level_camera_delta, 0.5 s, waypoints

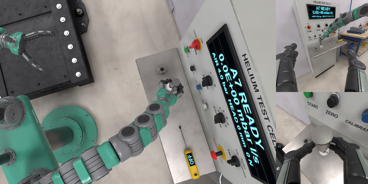R 166 991 119, 40 68 61, 84 0 -55, 31, tips 0 -24 145, 12 24 146, -12 24 147. L -379 836 235, 96 7 -26, -26 13 -96, 126, tips 0 75 145, 12 -74 147, -12 -74 147. Camera 2007, 0 100 8, 100 0 0

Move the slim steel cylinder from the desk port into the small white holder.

R502515496500500500486t500513496i500491497m500489497 L500500500
